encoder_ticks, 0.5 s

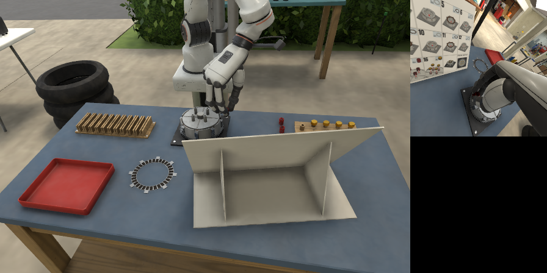R joints -36 11 107 -62 73 81, 564 208 133, 0 0 -100, 71 -71 0, 7, tips 22 52 176, 34 79 178, 9 81 177, -14 61 79, -31 60 72. Torso joints 475. Base. Camera 1304 316 636, -75 -19 -64, -19 98 -7
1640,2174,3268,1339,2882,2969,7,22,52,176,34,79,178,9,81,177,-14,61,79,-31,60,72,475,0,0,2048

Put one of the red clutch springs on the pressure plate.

1716,2096,3381,1338,2804,2967,0,23,63,172,33,72,176,9,77,175,-14,62,79,-31,60,72,475,0,0,2048
